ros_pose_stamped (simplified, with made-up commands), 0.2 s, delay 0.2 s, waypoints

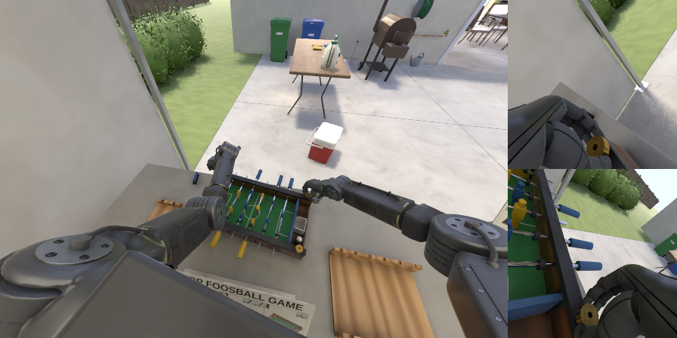R 603 -46 101, 0 -1 -100, 74 67 -1, 19, tips 13 23 104, 20 55 106, 6 55 106, -9 34 55, -18 33 49. L 590 405 103, 0 0 -100, -14 -99 0, 18, tips 14 -22 104, 20 -53 105, 5 -53 105, -8 -34 53, -17 -33 48. Base. Camera 129 30 748, 62 24 -75, 36 -93 0
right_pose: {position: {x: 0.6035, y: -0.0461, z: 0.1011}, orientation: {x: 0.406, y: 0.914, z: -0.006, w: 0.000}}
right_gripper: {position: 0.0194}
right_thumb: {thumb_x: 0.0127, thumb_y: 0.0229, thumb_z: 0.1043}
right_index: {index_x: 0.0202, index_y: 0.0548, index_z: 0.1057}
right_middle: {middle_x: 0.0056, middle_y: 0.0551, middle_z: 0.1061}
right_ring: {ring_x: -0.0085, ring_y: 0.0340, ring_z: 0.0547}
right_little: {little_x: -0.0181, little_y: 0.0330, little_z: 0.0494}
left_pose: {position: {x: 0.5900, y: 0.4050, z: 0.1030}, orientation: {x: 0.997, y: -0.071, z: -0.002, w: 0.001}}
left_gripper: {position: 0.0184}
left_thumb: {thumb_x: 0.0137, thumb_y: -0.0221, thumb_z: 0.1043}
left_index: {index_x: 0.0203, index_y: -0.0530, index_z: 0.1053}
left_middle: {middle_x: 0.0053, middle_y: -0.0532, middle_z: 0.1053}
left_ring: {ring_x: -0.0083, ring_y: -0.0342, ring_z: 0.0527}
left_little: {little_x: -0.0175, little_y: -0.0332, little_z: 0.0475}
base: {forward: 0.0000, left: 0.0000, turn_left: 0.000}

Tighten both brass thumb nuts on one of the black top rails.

right_pose: {position: {x: 0.6018, y: -0.0464, z: 0.1009}, orientation: {x: 0.745, y: 0.667, z: -0.001, w: -0.002}}
right_gripper: {position: 0.0034}
right_thumb: {thumb_x: 0.0137, thumb_y: 0.0361, thumb_z: 0.1006}
right_index: {index_x: 0.0192, index_y: 0.0468, index_z: 0.1027}
right_middle: {middle_x: 0.0046, middle_y: 0.0441, middle_z: 0.1011}
right_ring: {ring_x: -0.0085, ring_y: 0.0340, ring_z: 0.0514}
right_little: {little_x: -0.0167, little_y: 0.0330, little_z: 0.0463}
left_pose: {position: {x: 0.5894, y: 0.4051, z: 0.1031}, orientation: {x: 0.990, y: -0.143, z: -0.003, w: 0.001}}
left_gripper: {position: 0.0037}
left_thumb: {thumb_x: 0.0127, thumb_y: -0.0349, thumb_z: 0.1013}
left_index: {index_x: 0.0192, index_y: -0.0472, index_z: 0.1033}
left_middle: {middle_x: 0.0055, middle_y: -0.0467, middle_z: 0.1032}
left_ring: {ring_x: -0.0082, ring_y: -0.0341, ring_z: 0.0496}
left_little: {little_x: -0.0175, little_y: -0.0332, little_z: 0.0449}
base: {forward: 0.0000, left: 0.0001, turn_left: 0.000}
